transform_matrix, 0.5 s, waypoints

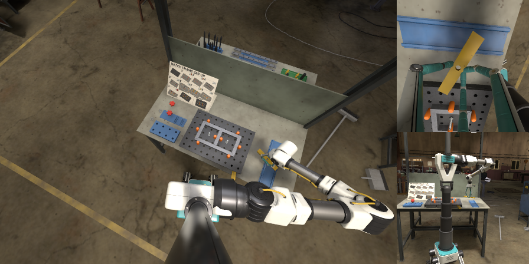R 289 -451 933, -1 -1 -100, -72 70 0, 16, tips 0 -32 198, 3 4 196, -5 4 196. Base. Camera 27 -8 2043, 36 4 -93, 11 -99 -1
matrix: -0.696 -0.718 -0.010 0.289 -0.718 0.696 -0.006 -0.451 0.011 0.003 -1.000 0.933; gripper: 0.016; thumb: 0.000 -0.032 0.198; index: 0.003 0.004 0.196; middle: -0.005 0.004 0.196
base: 0.000 0.000 0.000

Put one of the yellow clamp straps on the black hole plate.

matrix: -0.898 -0.440 -0.010 0.339 -0.440 0.898 -0.006 -0.392 0.012 -0.001 -1.000 0.943; gripper: 0.032; thumb: 0.000 0.010 0.182; index: -0.014 -0.026 0.181; middle: 0.012 -0.025 0.182
